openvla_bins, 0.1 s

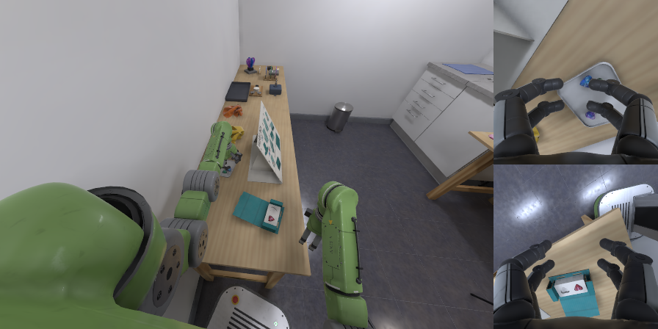R 245 262 628, 0 68 74, -57 61 -56, 72, tips 18 -44 146, 18 44 146, -18 44 147, -18 -44 147. L -88 -4 934, 10 58 81, -79 54 -29, 33, tips 18 25 131, 18 -25 131, -18 -24 131, -18 25 130. Base. Head 24 47. Camera 737, 0 -68 -74

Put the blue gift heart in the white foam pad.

128 128 128 128 128 128 146 128 128 128 128 128 128 128 128 128 128 128 128 128 131 129 120 109 99 68 128 128 128 128 128 128 128 128 128 128 128 128 128 128 128 128 128
